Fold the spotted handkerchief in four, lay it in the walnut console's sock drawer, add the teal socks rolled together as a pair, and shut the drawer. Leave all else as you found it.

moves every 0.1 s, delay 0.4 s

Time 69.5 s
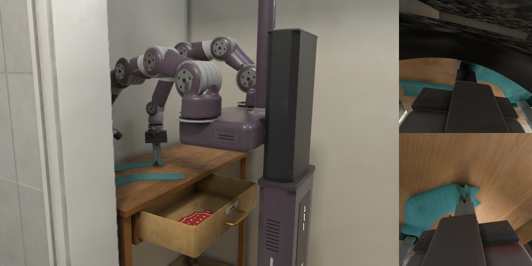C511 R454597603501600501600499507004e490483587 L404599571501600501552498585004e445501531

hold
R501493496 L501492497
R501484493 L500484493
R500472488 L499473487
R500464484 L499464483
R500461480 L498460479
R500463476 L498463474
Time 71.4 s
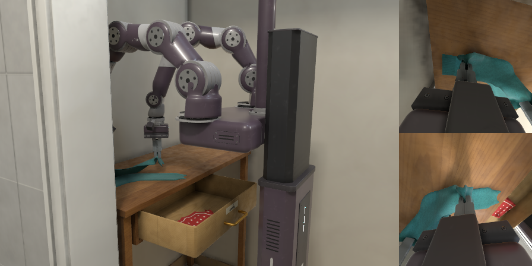C511 R461588566501600501600499506004e493469563 L409590533501600501554499584004e444476512

R507511491 L508510490
R505505495499500500521 L505504495500500500513
L503497498
R501499500500500500517 L501492500500500501508
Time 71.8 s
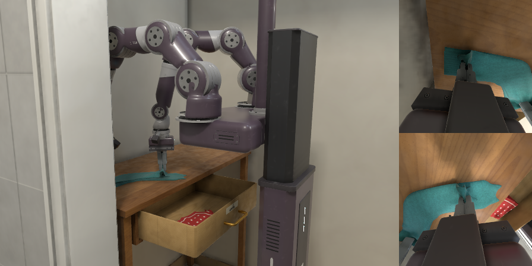C511 R466597558501600501600499506018e491474559 L413598526501600501554499584007e442479510

R501498500 L501486500
R501498500500500500511 L501482500500500500506
R501500500 L500480501500497500500
R501502501 L499478502500494500505
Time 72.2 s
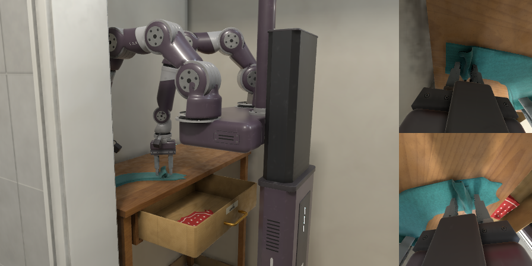C511 R467599556501600500600499506055e490477557 L415599524501600501554498584035e442480509

R500504502 L496476503499490500500
R500505502 L495476504499487499503
R499504502 L496479504500488499500
R500503502 L496483503500490500500
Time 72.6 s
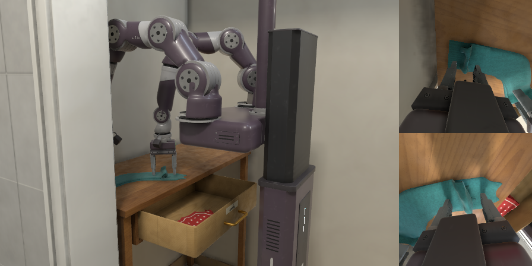C511 R467599556501600501600499506069e490476557 L414592524501600501551499586046e444474508

R501502501 L498489501500493500500
R501502501 L500494501500497500500
R501501501500500500500 L500497501500499500500
hold
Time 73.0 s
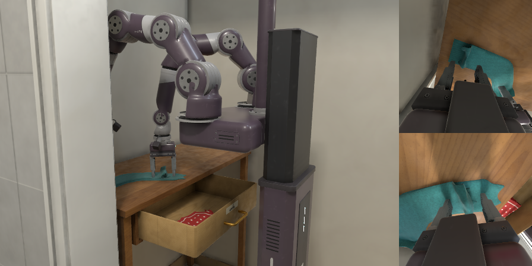C511 R467601557501600501600499506069e489479558 L412581526501600501534499594049e447467507

hold
hold
hold
hold
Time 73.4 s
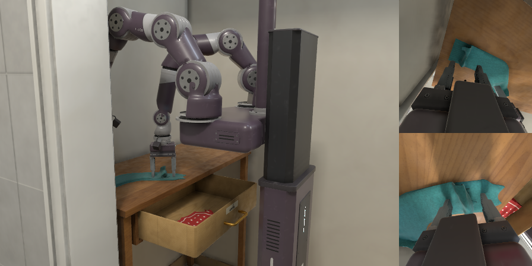C511 R466601557500600501600500506069e489479558 L411580526501600501531499595049e447466506

hold
hold
hold
R502502501500500500500
hold
R502502500500500500500
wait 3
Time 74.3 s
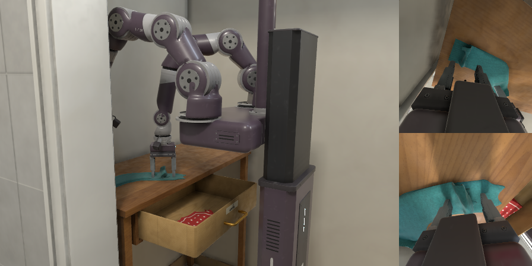C511 R466601558500600500600500507069e489479558 L411580526501600501531499595049e447466506

R499502501500500500492 L501498501500497500500
R497502501500500499483 L501498502500493500504
R497502500 L500497504500489500500
R497502500500500499490 L500496505500485500506
R496502500500500500490 L500496505500483501500
